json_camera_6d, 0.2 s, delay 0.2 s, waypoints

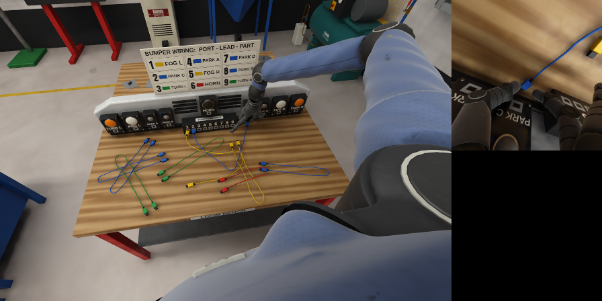R 138 -171 1181, -3 43 90, -87 43 -23, 76, tips 0 -24 176, 15 126 155, -15 22 178. Base. Head -30 53. Camera 1750, 0 -60 -80
{"arm": {"position": [0.138, -0.171, 1.181], "rotation": [0.492, 0.794, -0.357, -0.870, 0.434, -0.233], "gripper": 0.076, "thumb": [0.000, -0.024, 0.176], "index": [0.015, 0.126, 0.155], "middle": [-0.015, 0.022, 0.178]}, "base": [0.000, 0.000, 0.000], "head": [-0.532, 0.918]}

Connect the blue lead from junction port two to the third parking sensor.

{"arm": {"position": [0.132, -0.160, 1.205], "rotation": [0.481, 0.800, -0.358, -0.876, 0.427, -0.224], "gripper": 0.075, "thumb": [0.000, -0.024, 0.176], "index": [0.015, 0.126, 0.155], "middle": [-0.015, 0.022, 0.178]}, "base": [0.000, 0.000, 0.000], "head": [-0.531, 0.918]}
